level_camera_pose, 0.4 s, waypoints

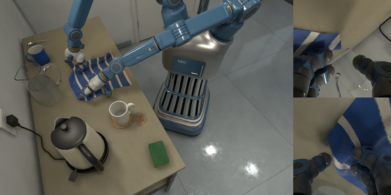R -427 748 721, -25 96 -12, 92 20 -34, 29, tips 0 -27 115, 15 24 116, -15 24 116. L -333 736 533, -80 53 -30, -5 -55 -84, 28, tips 0 28 116, 16 -23 117, -15 -23 116. Camera 1584, -3 83 56, 100 4 0
R393687430475596488592520466029t500500500i500500500m500500500 L417684383420553470495445416028t500500500i500500500m500500500

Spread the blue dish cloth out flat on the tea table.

R392686431475596488592520466046t500492500i500509501m500509501 L417682382420553470495445416045t500507500i500489501m500490501
